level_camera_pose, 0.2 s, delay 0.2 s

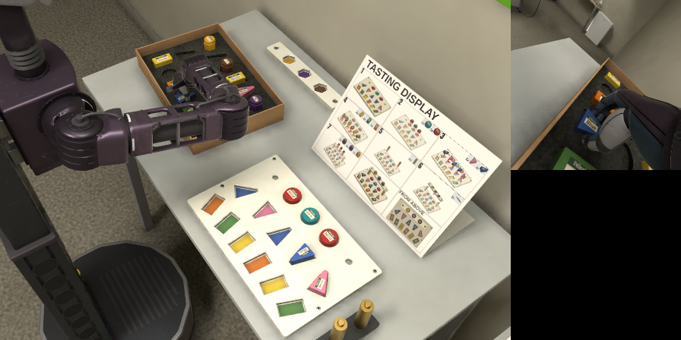R -206 1079 1130, 0 100 0, -47 0 88, 31, tips 13 18 104, 20 61 105, 5 61 105, -8 34 56, -18 33 50. Base. Camera 1119, 0 78 62, 100 0 0
R449770532500600500453500588031t500500500i500500500m500500500r500500500l500500500 B500500500

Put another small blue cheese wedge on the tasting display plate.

R449769532500600500453500588009t501514497i499494499m500494498r500500498l500500498
